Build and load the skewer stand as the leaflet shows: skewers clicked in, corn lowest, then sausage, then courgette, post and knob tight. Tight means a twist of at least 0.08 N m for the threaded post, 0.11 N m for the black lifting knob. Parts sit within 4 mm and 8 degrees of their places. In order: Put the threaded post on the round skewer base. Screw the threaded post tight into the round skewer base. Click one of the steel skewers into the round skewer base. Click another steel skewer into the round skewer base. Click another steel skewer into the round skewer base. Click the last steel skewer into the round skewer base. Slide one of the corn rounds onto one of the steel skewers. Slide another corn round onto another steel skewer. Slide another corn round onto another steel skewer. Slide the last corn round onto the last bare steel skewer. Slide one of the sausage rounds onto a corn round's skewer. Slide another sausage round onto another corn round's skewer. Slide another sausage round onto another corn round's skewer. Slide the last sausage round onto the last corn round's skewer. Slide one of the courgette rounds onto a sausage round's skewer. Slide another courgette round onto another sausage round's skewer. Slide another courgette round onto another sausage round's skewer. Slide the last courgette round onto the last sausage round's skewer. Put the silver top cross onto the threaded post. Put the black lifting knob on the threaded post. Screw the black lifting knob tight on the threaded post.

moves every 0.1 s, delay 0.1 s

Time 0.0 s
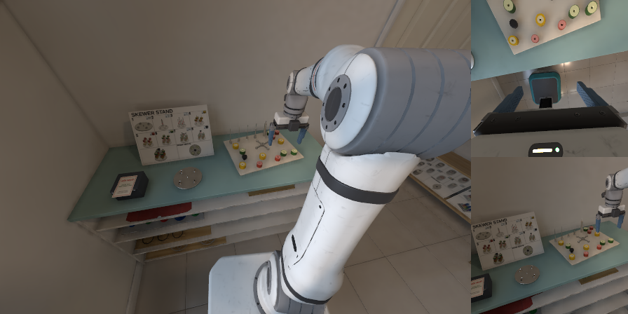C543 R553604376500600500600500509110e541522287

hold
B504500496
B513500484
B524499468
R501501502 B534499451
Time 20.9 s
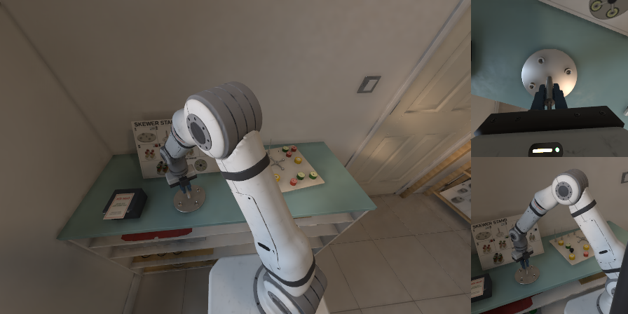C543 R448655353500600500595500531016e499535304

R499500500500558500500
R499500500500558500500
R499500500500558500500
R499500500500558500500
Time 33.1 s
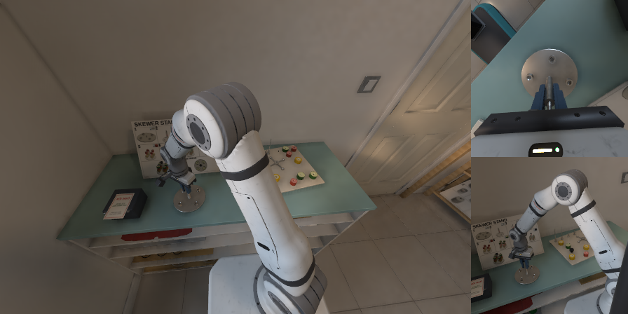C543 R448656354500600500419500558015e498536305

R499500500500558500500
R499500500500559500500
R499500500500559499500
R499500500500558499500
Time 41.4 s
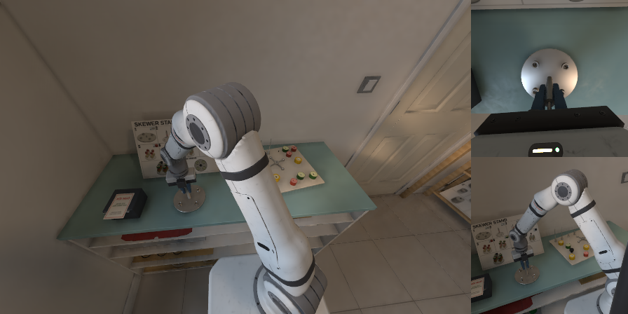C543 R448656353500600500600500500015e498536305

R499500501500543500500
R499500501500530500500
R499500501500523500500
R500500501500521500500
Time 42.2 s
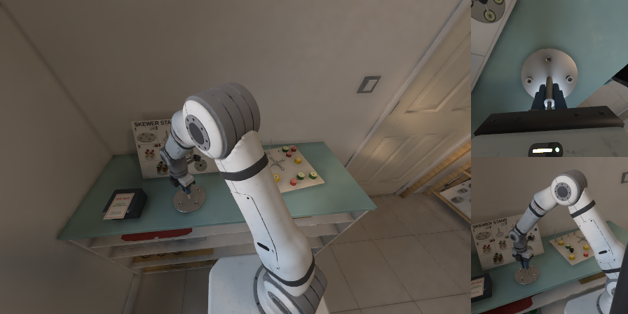C543 R448656353500600500572500431015e498536305

R500499500500521500500
R500499500500520500500
R500499500500516500500
R500500500500499500500
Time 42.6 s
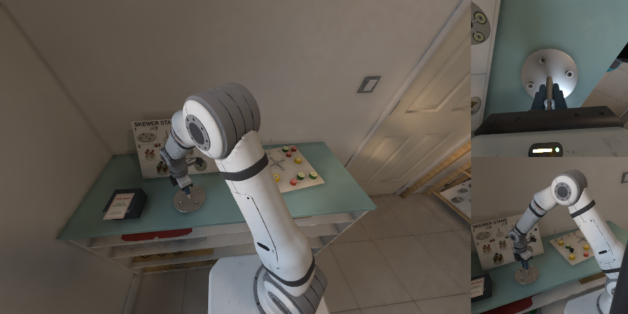C543 R448656353500600500555500416015e498536305

hold
hold
hold
hold
R500500500500507500500
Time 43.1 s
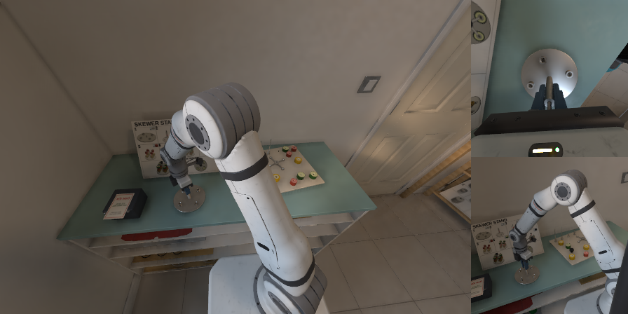C543 R448656353500600500558500418015e498536305

R500500500500513500500
R500500500500512500500
hold
R500500500500503500500
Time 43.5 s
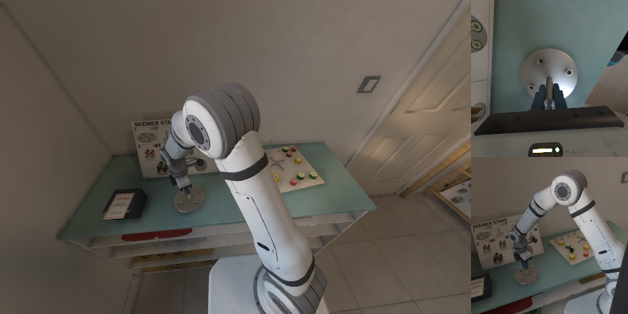C543 R448656353500600500548500412015e498536305

hold
hold
R500500500500501500514
R500500500500501500513
hold
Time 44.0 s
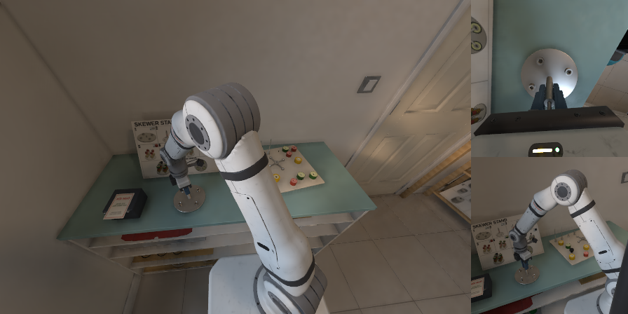C543 R448656353500600500547500412015e498536305

hold
hold
hold
R500494500
R501484500
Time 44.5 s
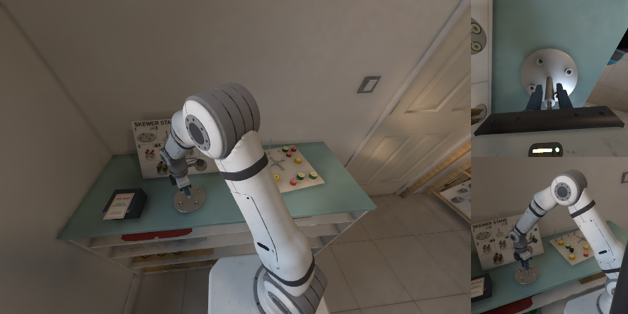C543 R448656353500600500547500411028e498536305

R500469500
R500456499500499500500
R503453502500496500500
R508458508500492500500
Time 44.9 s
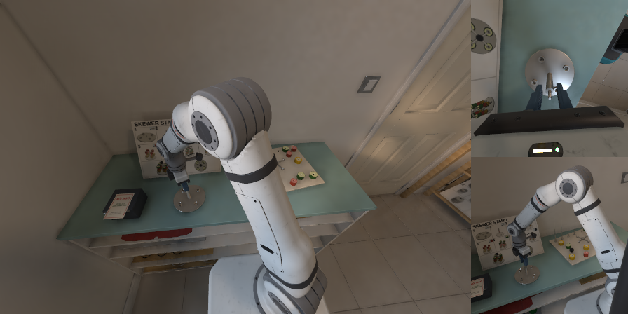C543 R448643353500600500547500412028e504531299

R517470519500488500500
R526484529500484500500
R532494535500482500500
R534498536500481500500
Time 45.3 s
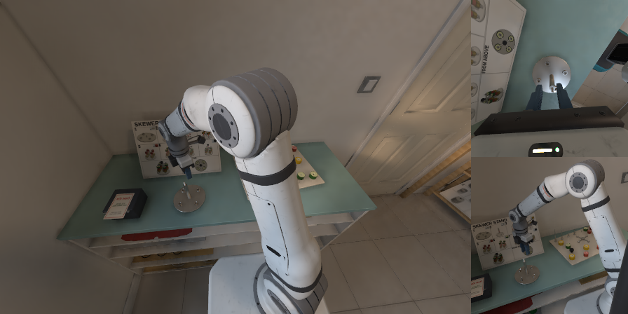C543 R456632362500600500563500422028e510529300

R533499535500481500500
R533499535500481499500
R533499535500481499500
R532498535500481500500
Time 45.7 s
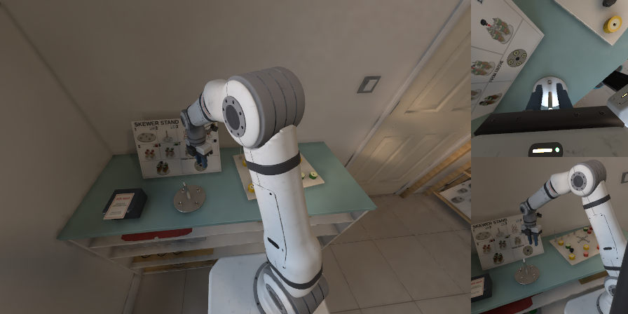C543 R468632374500600500579500439028e513530305

R533498534500481500500
R533498535501480500500
R535498536501480499500
R537499538500481499500
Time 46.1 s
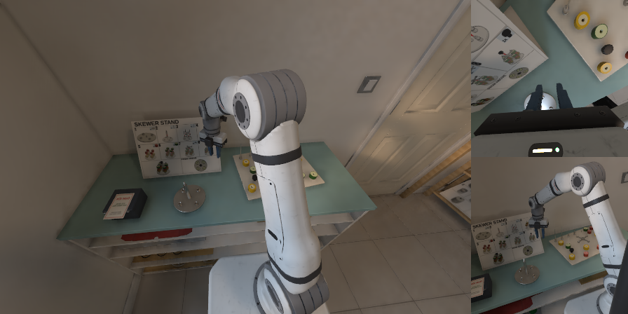C543 R483631390499600500594501466028e518534314

R539499540500484500500
R539499541500488500500
R538498541501492500500
R536499539
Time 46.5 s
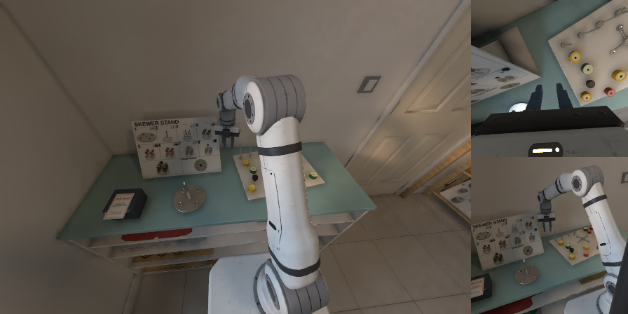C543 R496631404499600500599500484028e521538322

R531503533
R523508524
R514512514
R507512507
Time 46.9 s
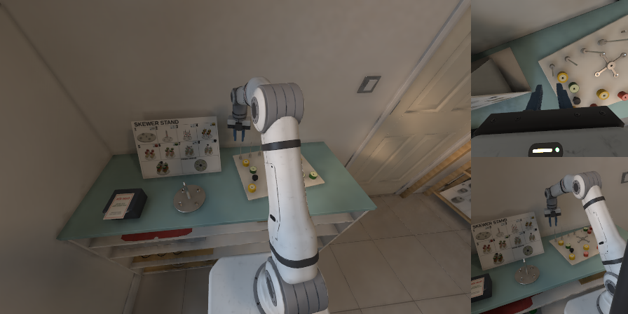C543 R510632418499600500599501488028e526545332

R502509502
hold
hold
hold
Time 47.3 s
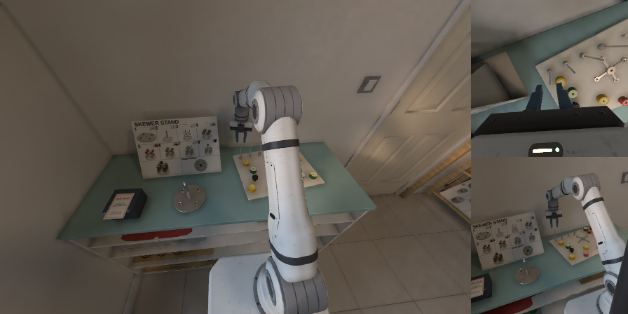C543 R511636419500600500599500488028e526546333

R501508500500500500488
R501517500
R501529501
R501534500
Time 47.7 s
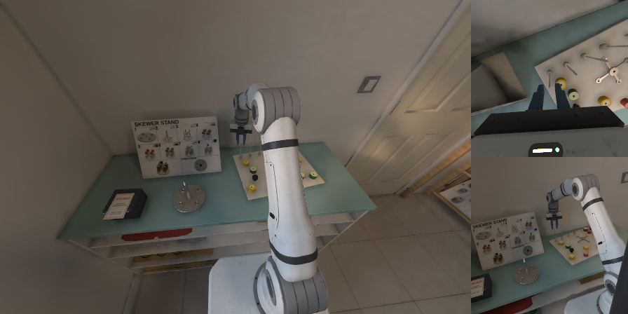C543 R511642420500600500599500488016e526547335

R501534500500500499500
R501528500
R500520500
R500513499
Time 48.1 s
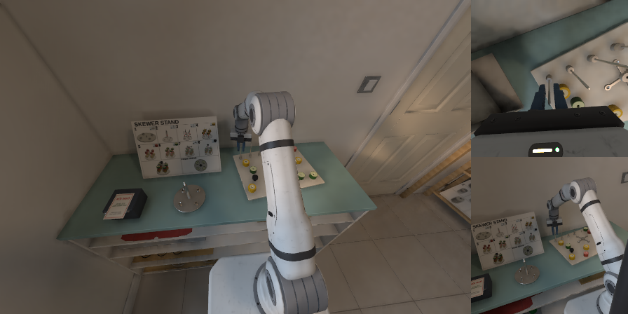C543 R511654419501600500599499488016e525551339

R500505500
hold
R500500500
R500500500500500500484
hold
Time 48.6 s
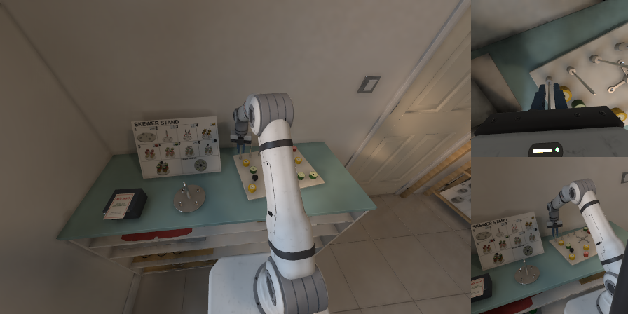C543 R511655420501600500599499488016e525552339

hold
hold
hold
hold
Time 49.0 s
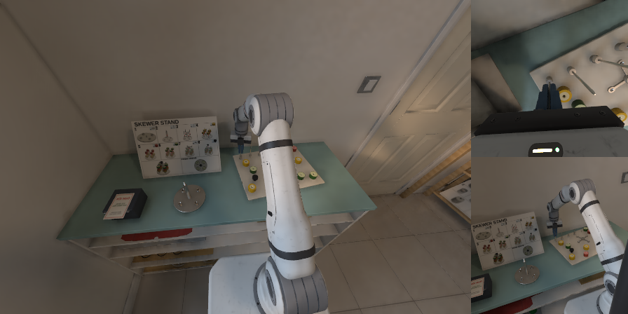C543 R511655420501600500599499488003e525552339

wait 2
R500491500
R499481499
R496467497500498500500
R490460492500496500500
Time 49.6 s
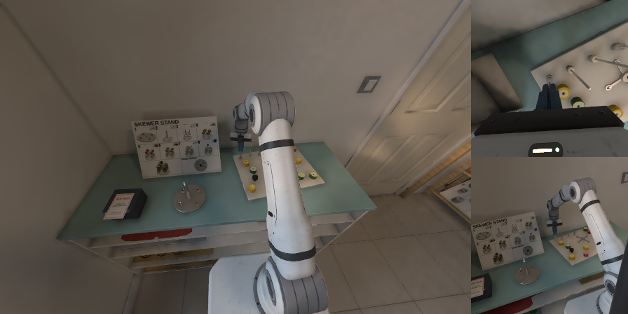C543 R511649419501600500599499488003e525549337

R478463483500492500500
R466472474500487500500
R458482467499484500500
R455487464499482500500
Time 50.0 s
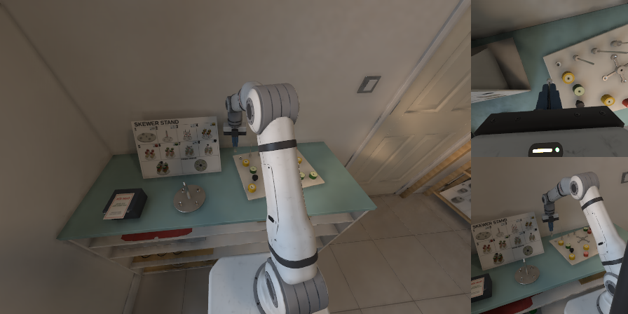C543 R499636410501600500600499504003e521542327

R455489464499481500500
R456489465500480501500
R456490466500480501500
R456490466500481500500
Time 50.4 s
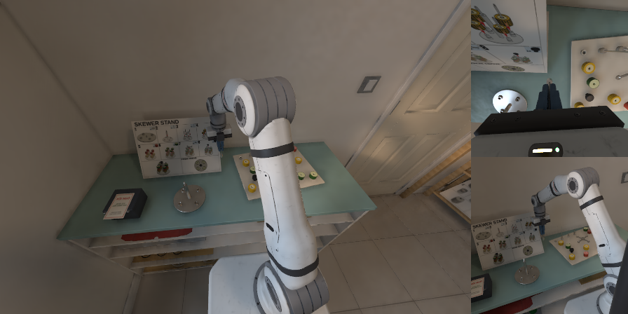C543 R483633398500600500596500528003e516538320

R456489465499481500500
R456489465499482500500
R455489464499484501500
R454490464500486500500
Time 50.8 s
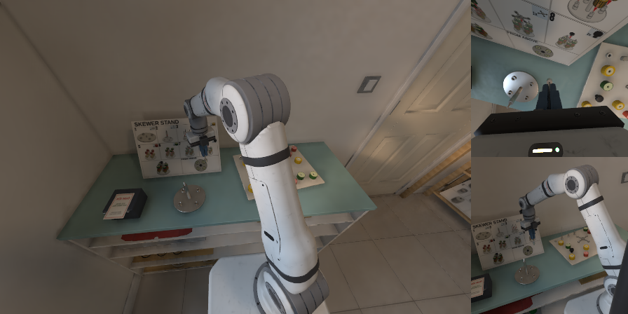C543 R465628384501600500586499552003e511534312

R454490464500491500500
R455492465
R459496467
R466503472
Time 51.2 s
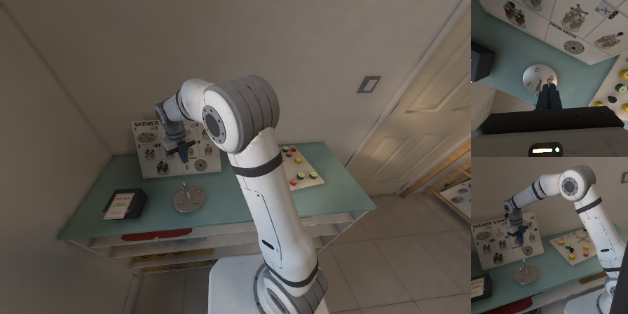C543 R445625368501600500580499561003e503533304

R477514481
R488526491
R496539497
R499546499
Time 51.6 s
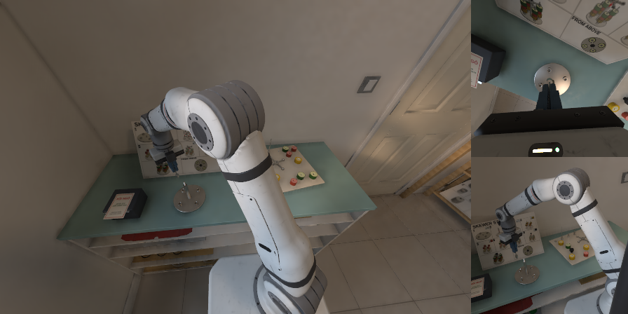C543 R438635362501600500580499560003e498536304

R500541499
R501532499
R501522499
R501514500
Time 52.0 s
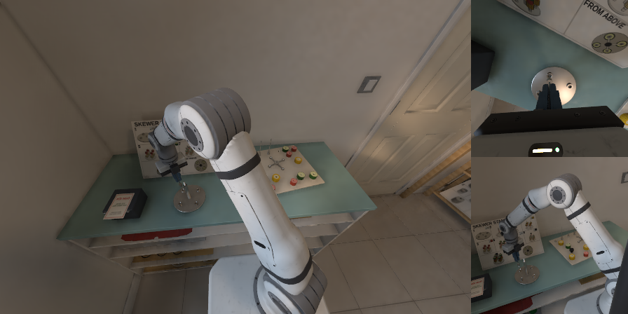C543 R438649362501600500580500560003e494539308

R501507500
hold
R500500500
hold
hold
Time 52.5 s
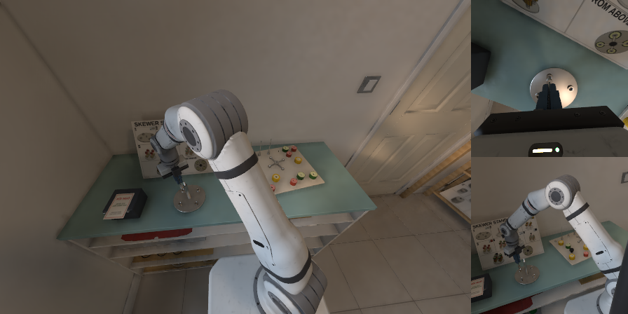C543 R439651362501600500580500560003e494540309

hold
R500505500
R500510501
R500512501
R500510500
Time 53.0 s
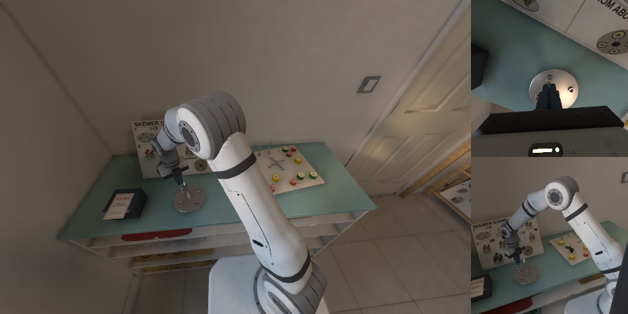C543 R439654362501600500580500560003e493541310

R500509499
R500509500
hold
R500505501
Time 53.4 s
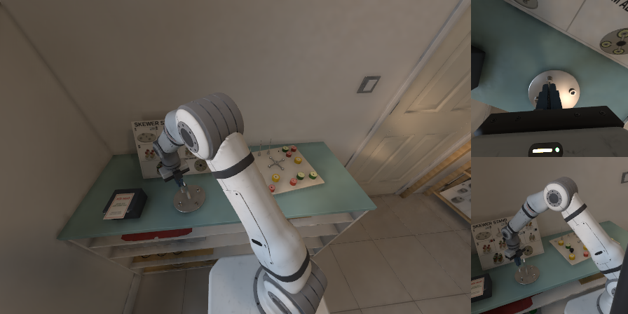C543 R438656363500600500580500560003e492542311

hold
hold
R500500501500500500500
hold
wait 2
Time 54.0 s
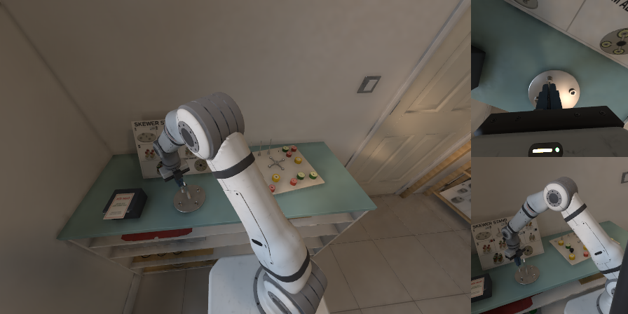C543 R439656362500600500580500560003e492542310

R500500500
hold
hold
hold
R500500500500500500515
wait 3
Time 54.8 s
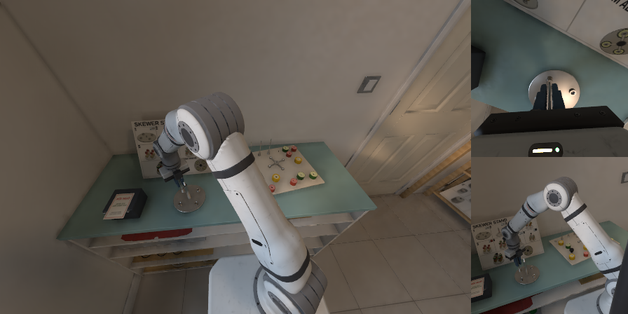C543 R439656362500600500580500560018e492542310

R500498500
R500490500
R500479501
R500463501500501500500
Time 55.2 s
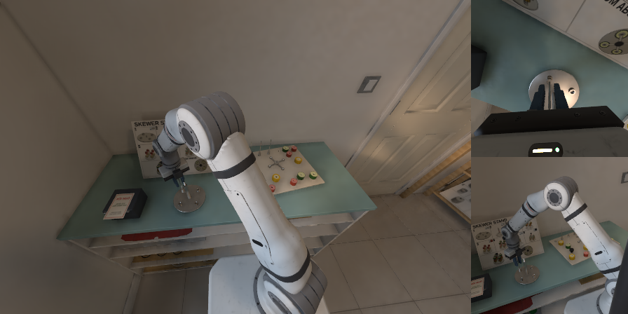C543 R439653362500600500580500560018e493541310

R501452502500502500510
R508453506500504500500
R517464513500507500500
R531480522500510500500
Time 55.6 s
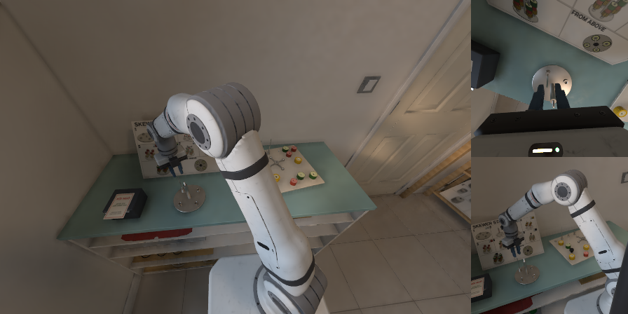C543 R442635365500600500583500556028e500535305

R542491529500512500500
R549497534499513500500
R549499535499514499500
R549500535500515499500
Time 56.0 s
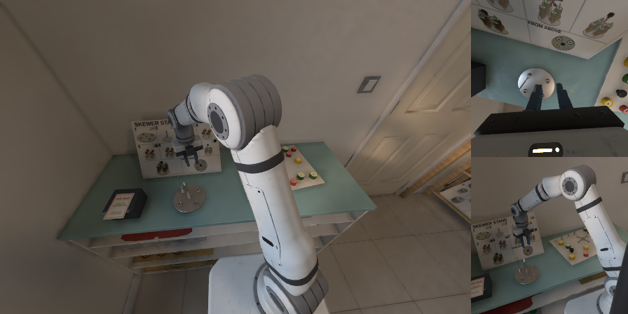C543 R460632378499600499592501540028e508534309

R550499534501516499500
R551498534501516500500
R550498534500516500500
R549499535500516500500
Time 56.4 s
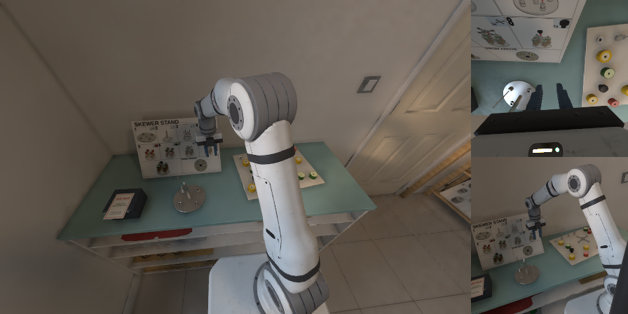C543 R480632392499600500598501519028e515535315

R549499535500515499500
R549498534500513499500
R550498534500512499500
R550498535501510500500
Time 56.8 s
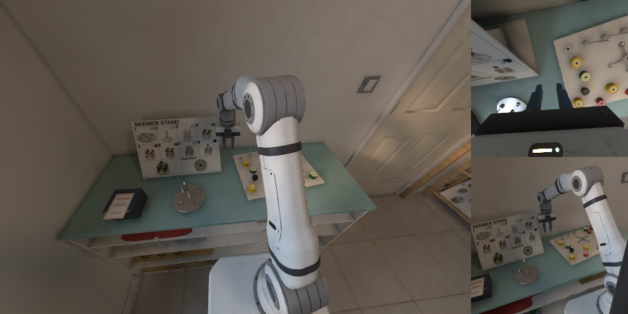C543 R500631406500600499600500500028e523538323

R549499534501508500500
R546499533
R543501530
R534506524
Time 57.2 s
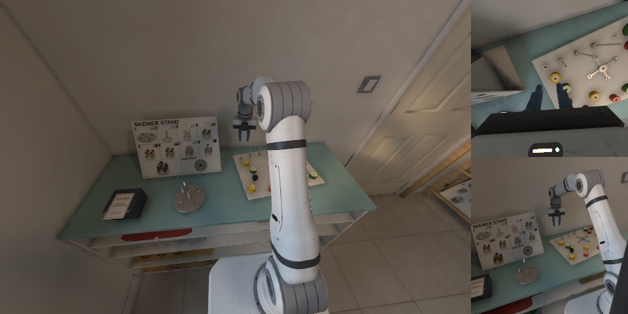C543 R519631419499600500600501492028e530543331

R524510516
R512512509
R505511504
R501507501
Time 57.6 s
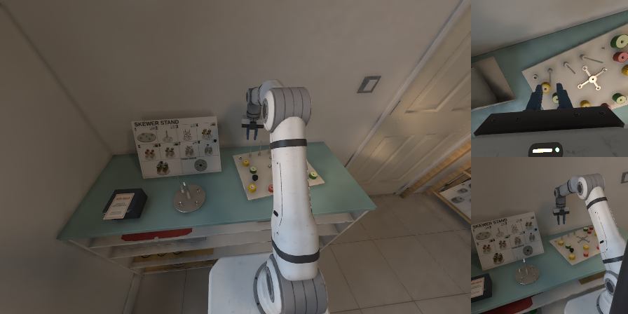C543 R525635424500600500600500493028e532547336

hold
R500500499
hold
hold
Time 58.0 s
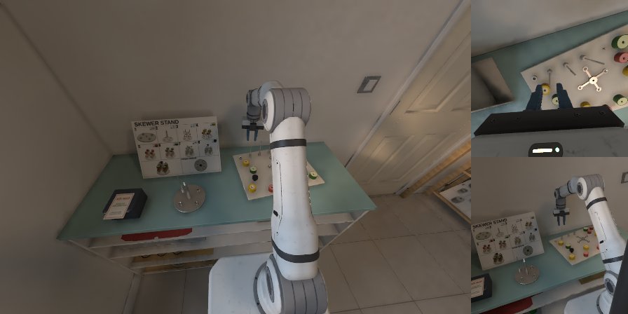C543 R526636423500600500600500493028e532547336

R500501500500500500488
R501508500
R501517499
R500528499
R500535499
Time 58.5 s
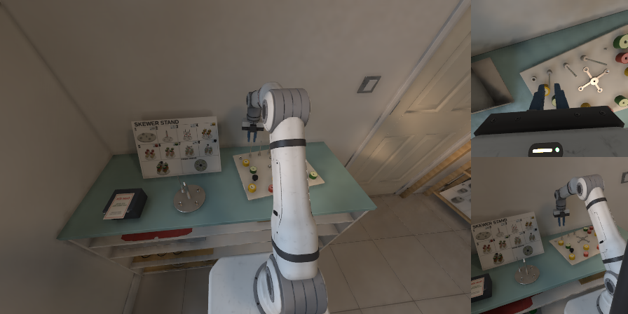C543 R526640423500600500600500493016e532549337

R500534499
R501527500
R500518500
R500512500
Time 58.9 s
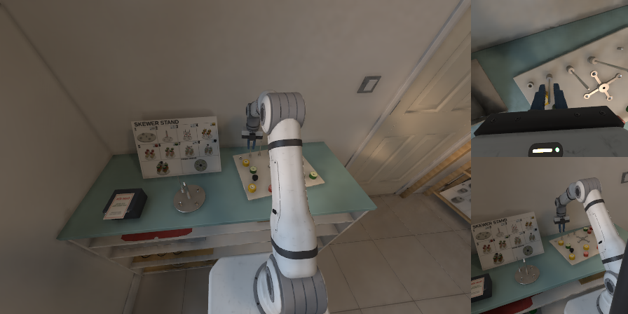C543 R526653423500600500600500493016e532553341

R500506500
R500502500
hold
R500500500500500500484
hold
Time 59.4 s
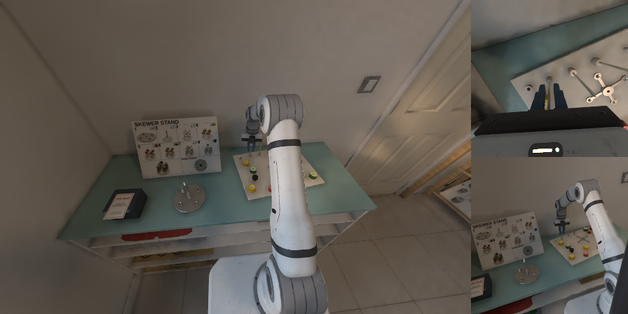C543 R526656423500600500600500493016e532553341

hold
R500499499
hold
hold
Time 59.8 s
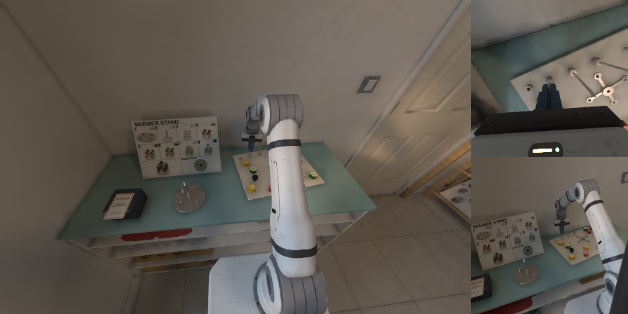C543 R526656423500600500600500493003e532553341

hold
hold
R500491500
R499481499
R496468496500499500500
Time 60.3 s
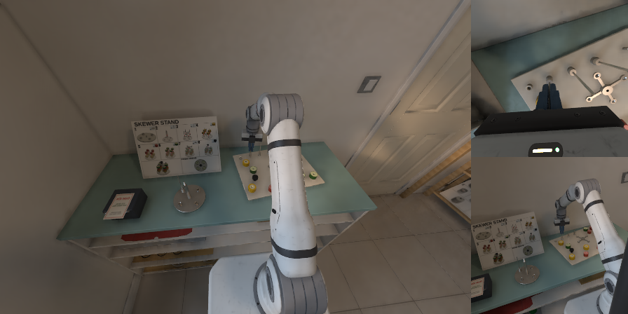C543 R526652423500600500600500493003e532552340

R491461492500497500500
R480462483500493500500
R469470473500490500500
R461480466499487500500
